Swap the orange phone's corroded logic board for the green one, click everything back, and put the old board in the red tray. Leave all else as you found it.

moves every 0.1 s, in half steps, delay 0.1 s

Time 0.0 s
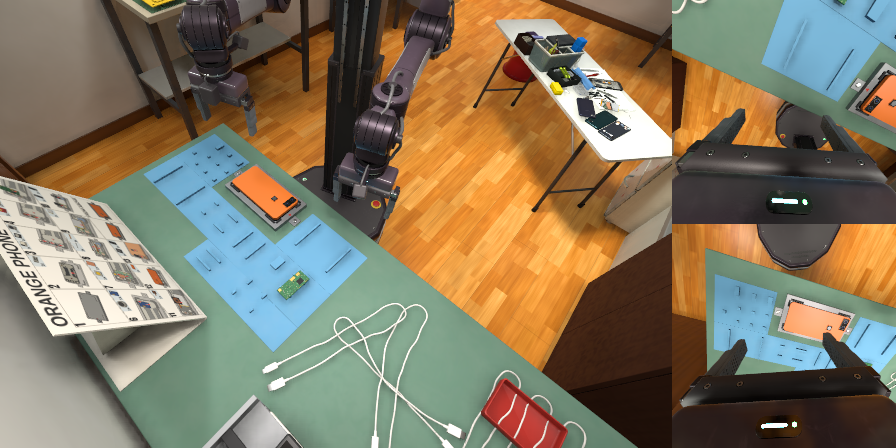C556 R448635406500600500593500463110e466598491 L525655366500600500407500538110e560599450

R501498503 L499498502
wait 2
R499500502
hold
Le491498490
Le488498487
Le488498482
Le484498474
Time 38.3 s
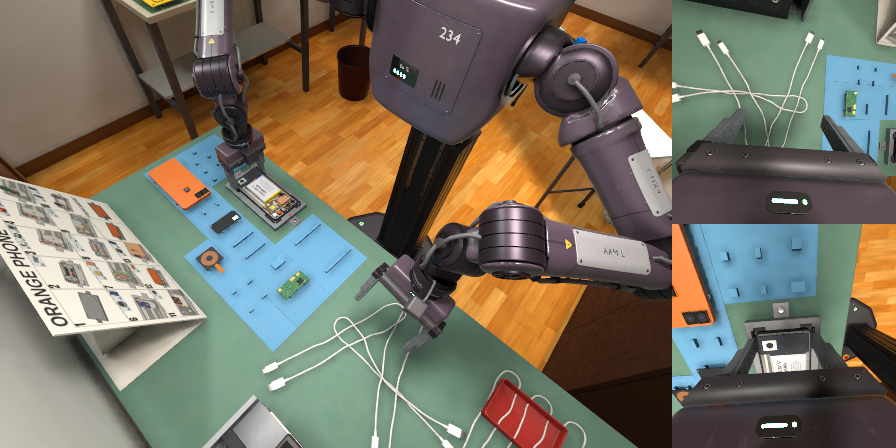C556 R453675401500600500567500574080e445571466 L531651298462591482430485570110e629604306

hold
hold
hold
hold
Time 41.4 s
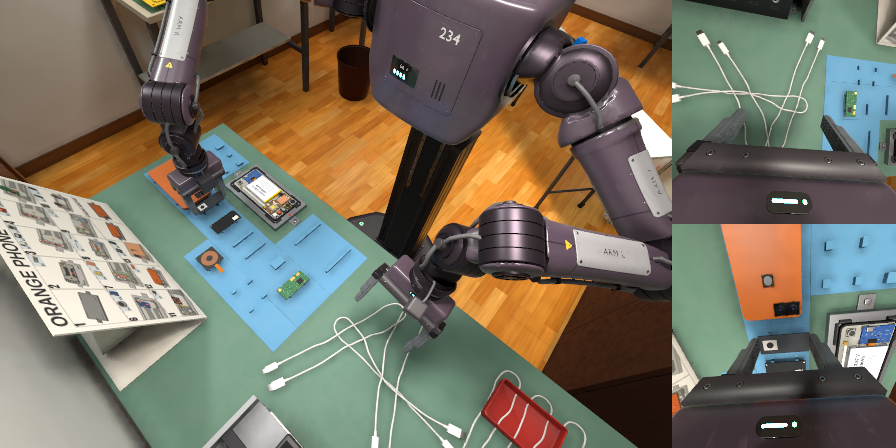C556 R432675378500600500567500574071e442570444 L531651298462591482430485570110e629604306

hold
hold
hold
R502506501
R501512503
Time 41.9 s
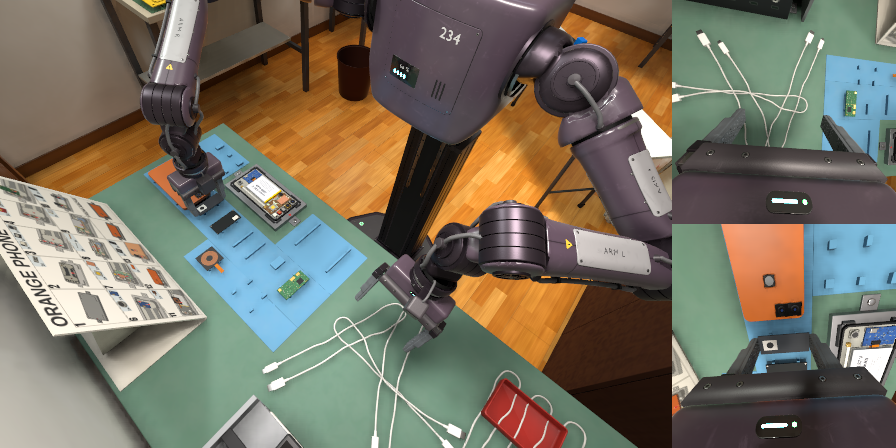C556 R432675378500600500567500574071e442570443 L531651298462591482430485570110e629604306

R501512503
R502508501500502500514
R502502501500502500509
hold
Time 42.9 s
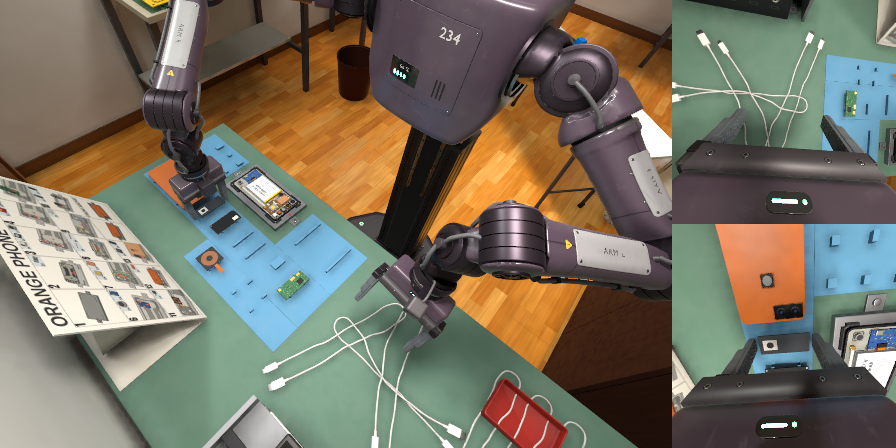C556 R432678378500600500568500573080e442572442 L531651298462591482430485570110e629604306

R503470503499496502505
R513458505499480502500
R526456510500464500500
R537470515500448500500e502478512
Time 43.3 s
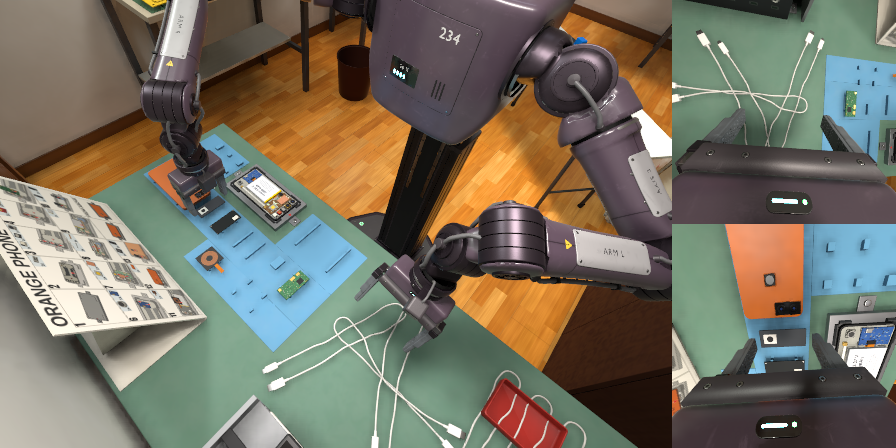C556 R433672379499600500563501578080e442569445 L531651298462591482430485570110e629604306

R543490517500436500505e502480505
R545498518501434498497e501488509
R545498518501434498500
R545500518500432500500
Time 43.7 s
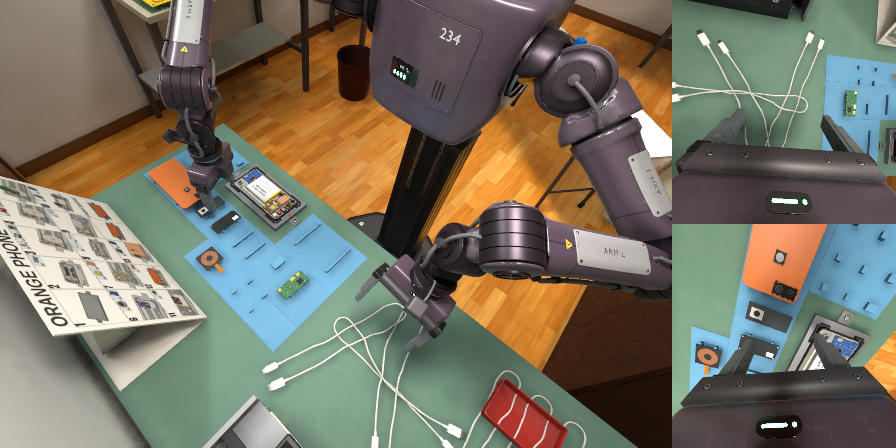C556 R442669382500600499523501597085e442565448 L532651298462591482430485570110e629604306

R545500518500432500500
R547498518500434500500e500506506
R547498518500434500500e499508513
R544500519500432500500e500502504
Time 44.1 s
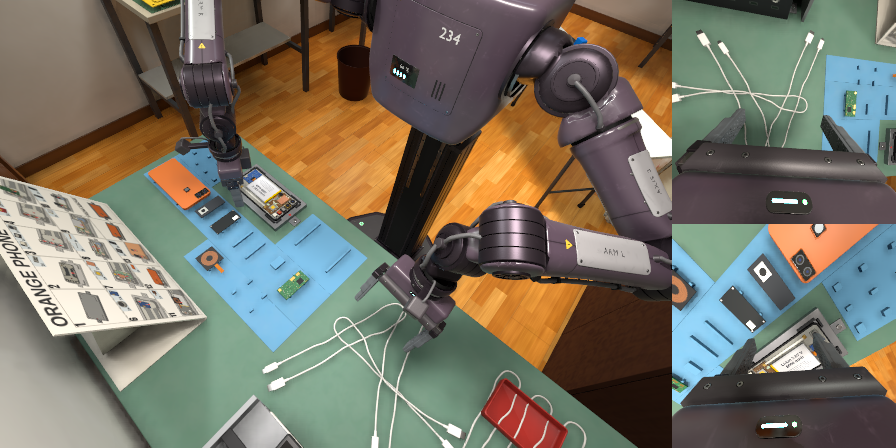C556 R452669385500600500471500596082e442565451 L531651298462591482430485570110e629604306

R543504517500436500500e500498500
R533514513500452500500
R522526509500468500500e497518490
R511526504500484500500e497524492
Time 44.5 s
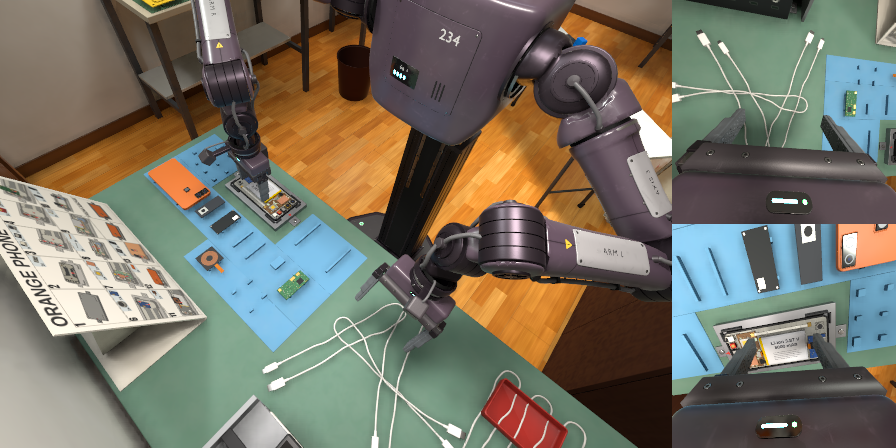C556 R460670389500600500431500573082e442566451 L532651298462591482430485570110e629604306

R503520503500496500484e498522499
R501510503e499514502
Re499504502
hold
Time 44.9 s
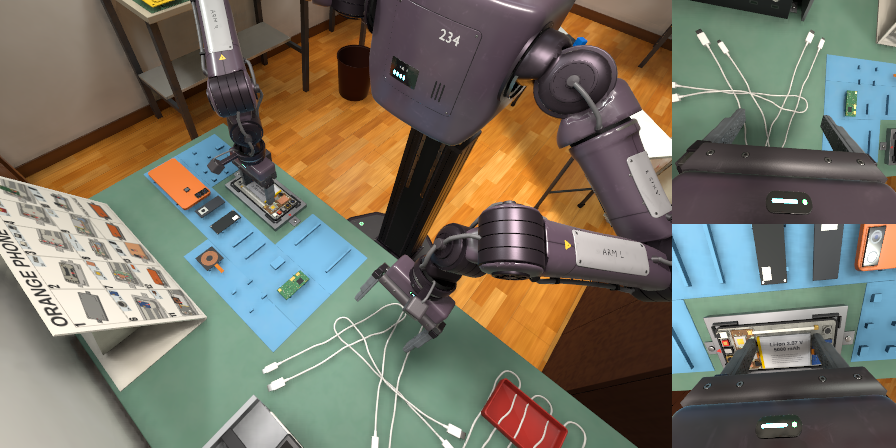C556 R462675389500600500426500567082e442570451 L531651298462591482430485570110e629604306

hold
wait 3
R500498500
R500494500
R500490500
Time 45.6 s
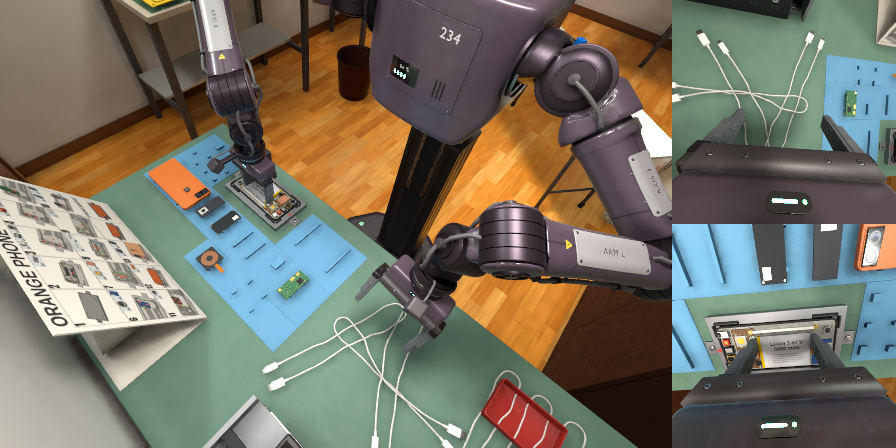C556 R462675389500600500426500567075e442570451 L531651298462591482430485570110e629604306

R500484500
R501482503
R501482503
hold
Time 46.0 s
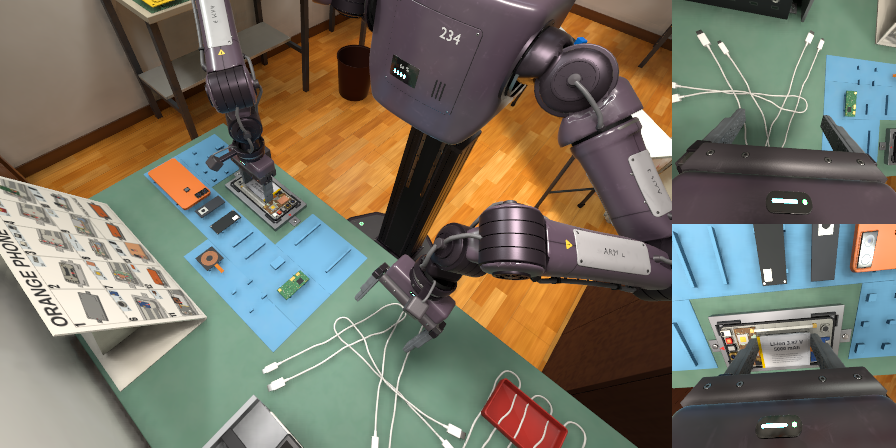C556 R461672389500600500426500568075e442569452 L531651298462591482430485570110e629604306

hold
hold
hold
R500490483
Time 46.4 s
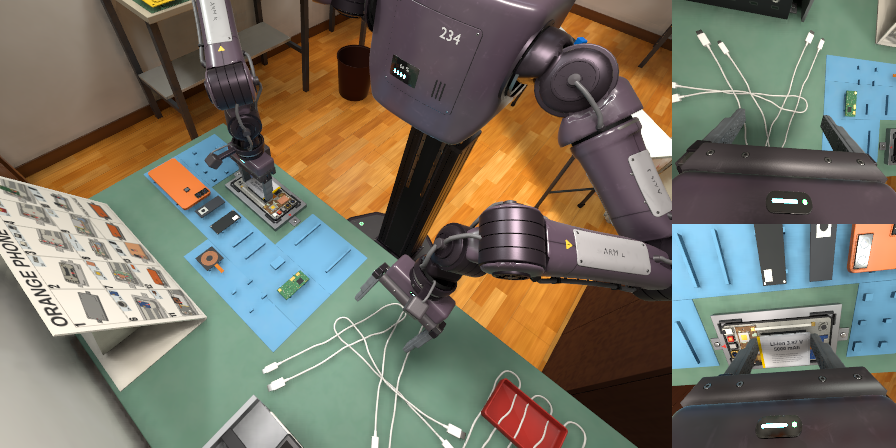C556 R461671389500600500426500568075e442568452 L531651298462591482430485570110e629604306

R499482459
R496486429
R492494406
R491500398e512496399
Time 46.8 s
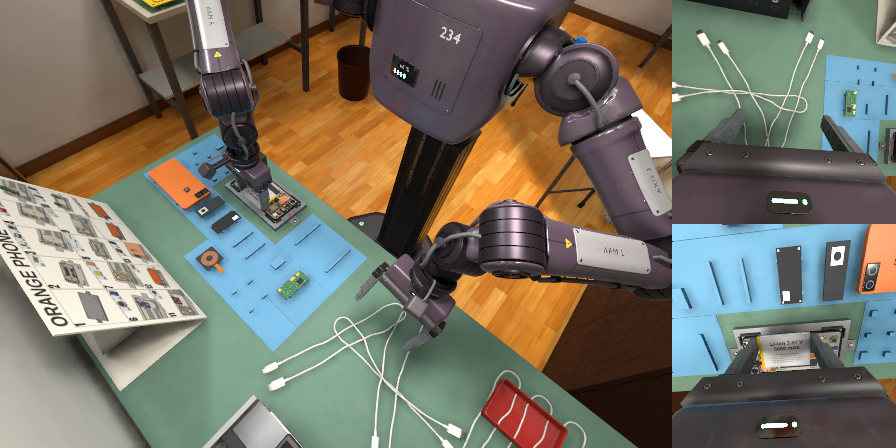C556 R460669377500600500426500568075e442567444 L531651298462591482430485570110e629604306

R490502395e518498400
R491510402
R494520418498500499500
R496524449
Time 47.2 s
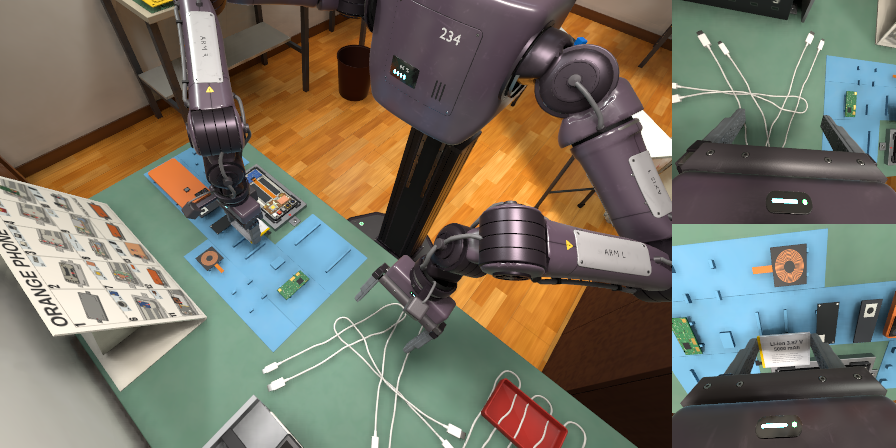C556 R458671355500600501426500568075e445568422 L531651298462591482430485570110e629604306

R498518478
R499510497
hold
hold
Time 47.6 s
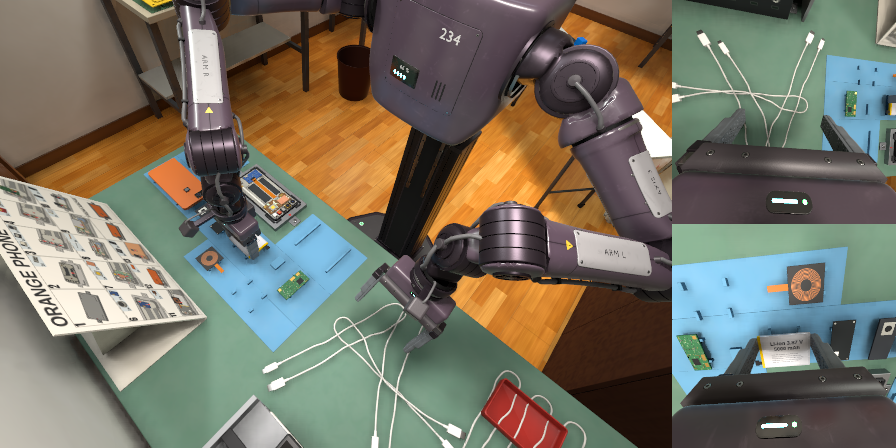C556 R458674349500600500426501568075e448571415 L532651298462591482430485570110e629604306

hold
R501506503
R501514503
R501512503
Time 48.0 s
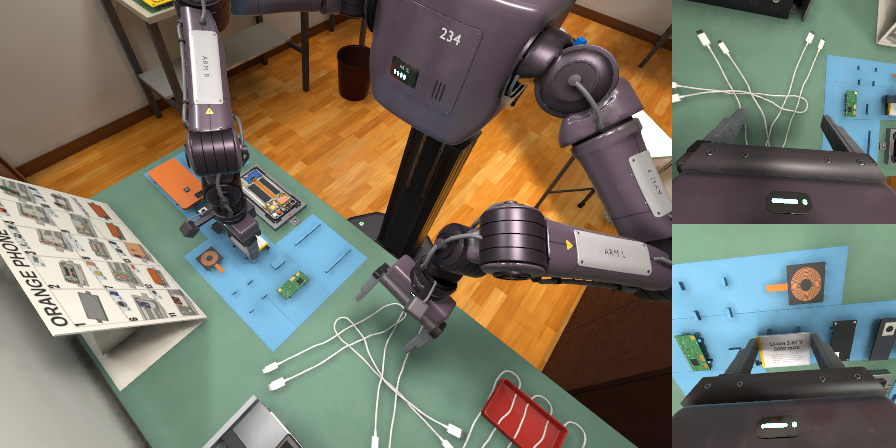C556 R458675349501600500426501568075e448571415 L532651298462591482430485570110e629604306

R499508502500500500514
R499502502500500500507
hold
hold
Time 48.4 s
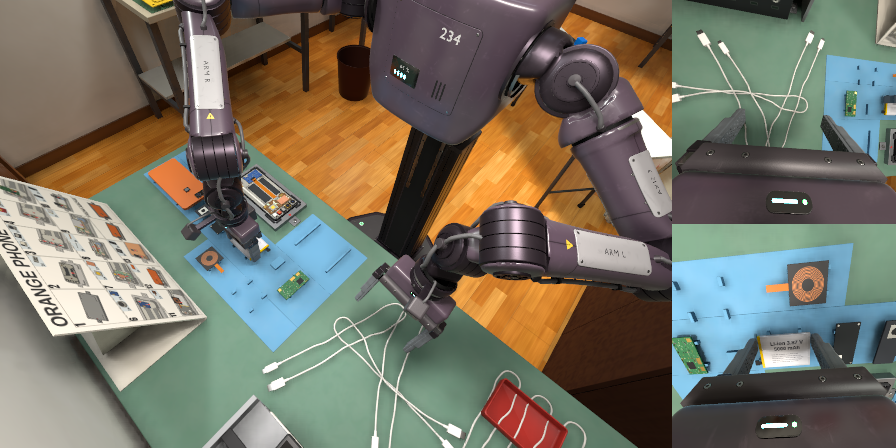C556 R458677349501600500426501567085e448573414 L532651298462591482430485570110e629604306

hold
hold
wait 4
R499500504
hold
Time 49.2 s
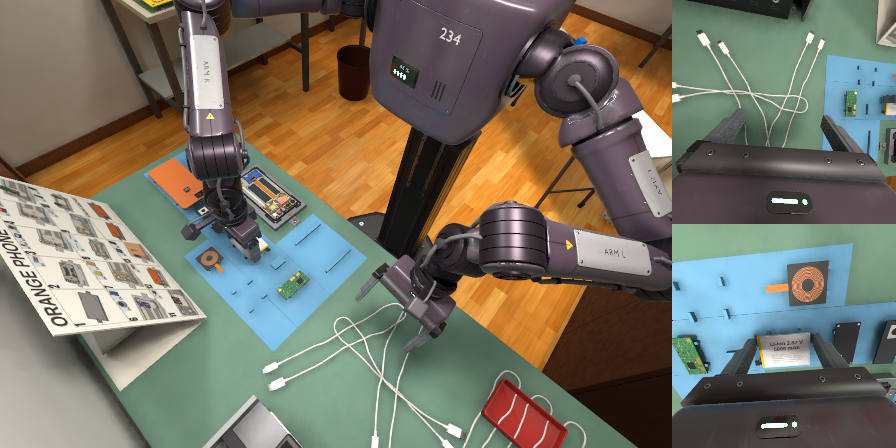C556 R458677349501600500426501568082e448573414 L532651298462591482430485570110e629604306

hold
hold
R501484503
R500470506500504500460
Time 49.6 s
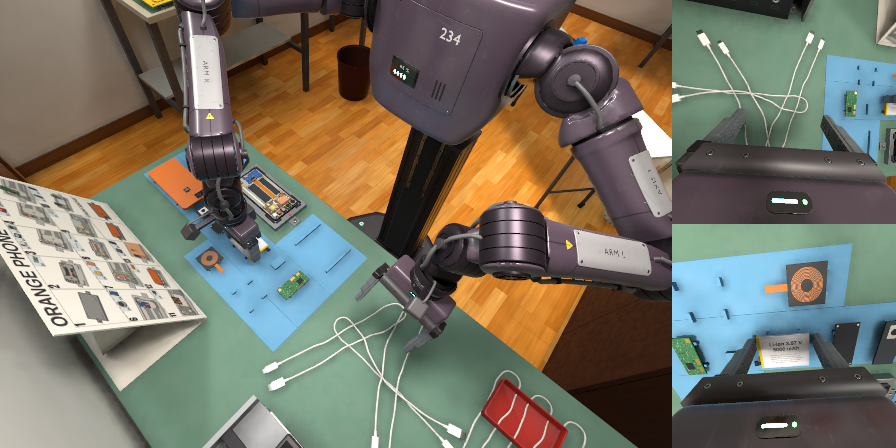C556 R457677350501600500426500568082e448573415 L532651298462591482430485570110e629604306

R499460523500520500460
R500460543500536500460
R499474562500552500500
R498490575500562500500e480502567
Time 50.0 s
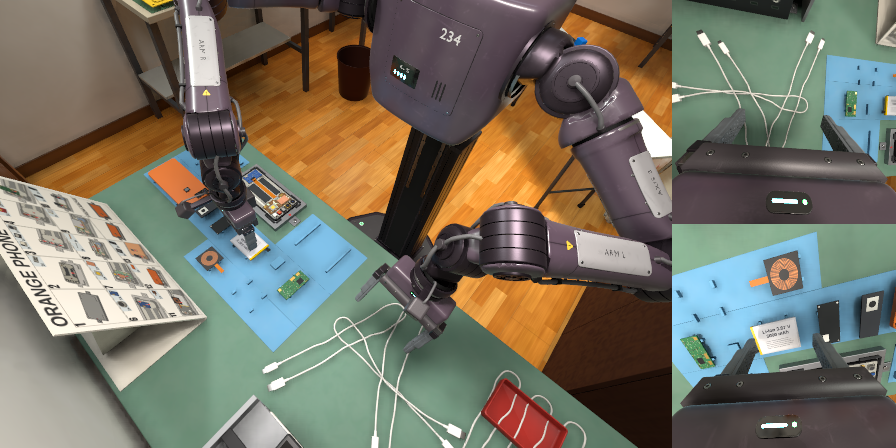C556 R457669356500600500441501581073e445569421 L532651298462591482430485570110e629604306

R496500580500566500460e485504570 Le494504500
R497500578500568500466
R500500577500568500500
R500498577500568500500
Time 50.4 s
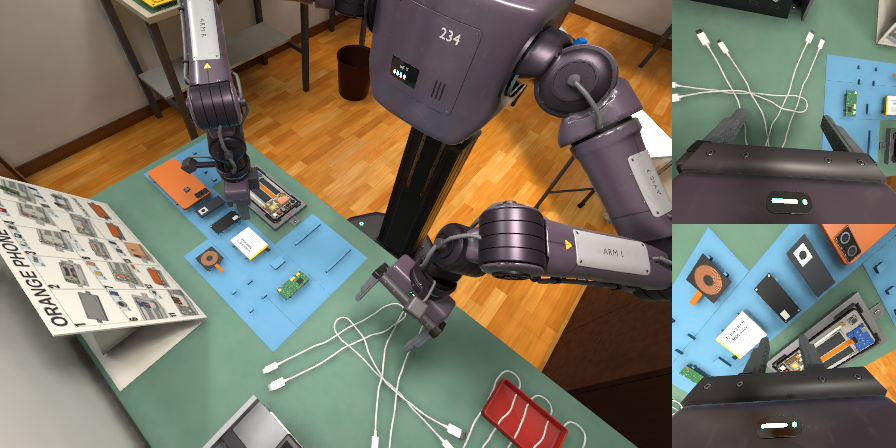C556 R457669373500600499489501599042e442571438 L531651298462591482430485570110e629604306

R499500579501566498500
R499500579501566498500
R499502579502566501500
R498504575502564501500
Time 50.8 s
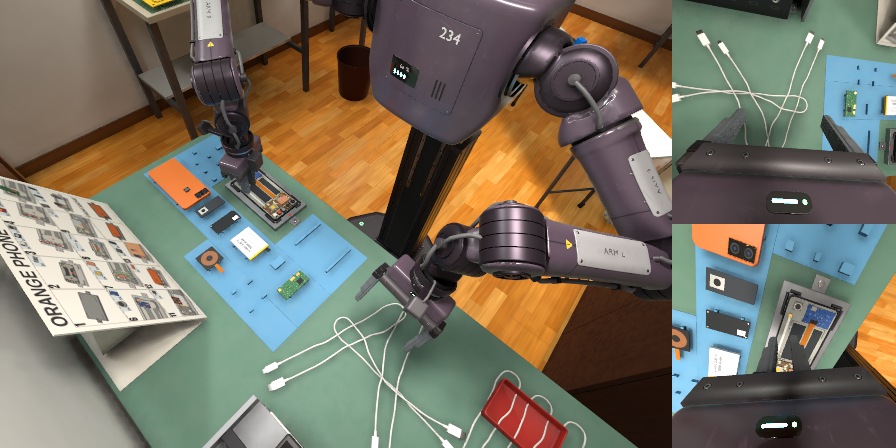C556 R456669390500600499540501592018e442573456 L531651298462591482430485570110e629604306

R500514556500550500500e511504547
R501526535500532500500
R500526515500514500500
R500522506500504500482
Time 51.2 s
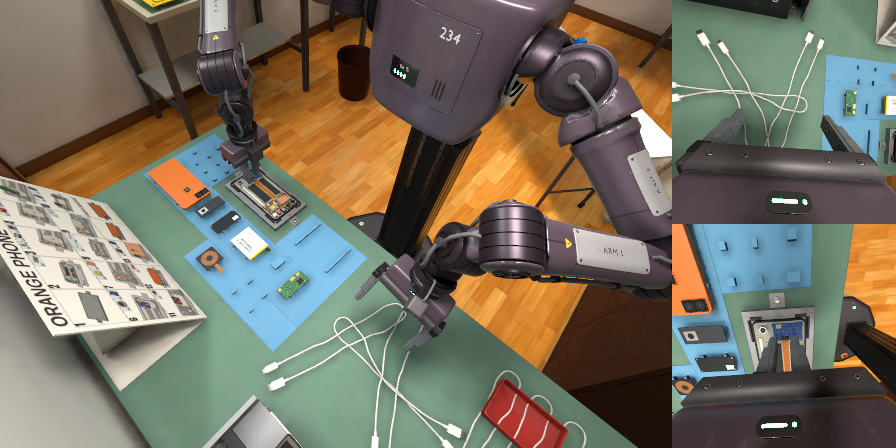C556 R456673401499600499567501574018e445574467 L531651298462591482430485570110e629604306

hold
hold
hold
R502500501
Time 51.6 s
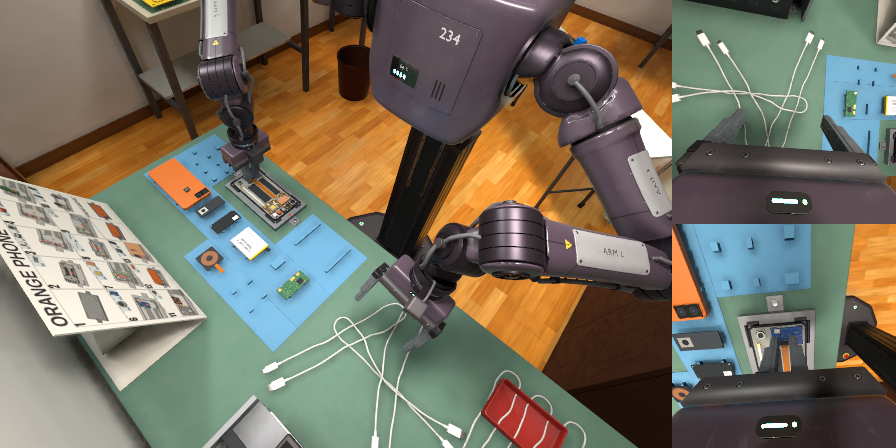C556 R456675401499600499568501573011e445575468 L531651298462591482430485570110e629604306

hold
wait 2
R502496501
R502494501
R502490501
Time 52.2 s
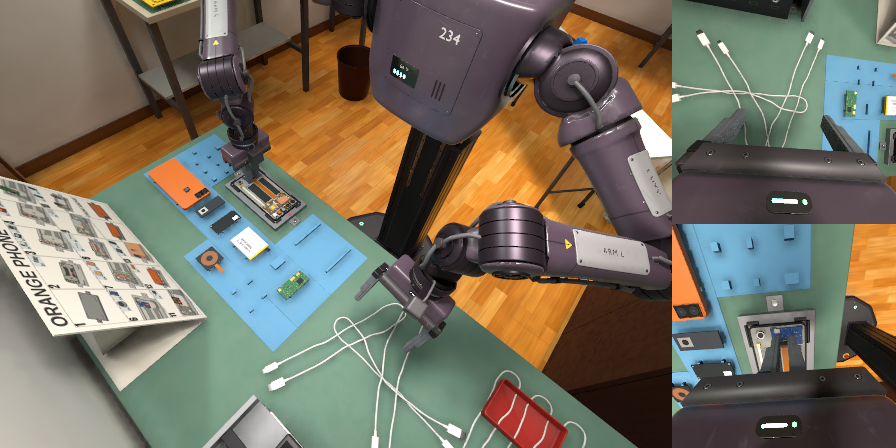C556 R456675401499600499568501574011e445575468 L531651298462591482430485570110e629604306

R501486503
R501484503
R502484501
R502488501
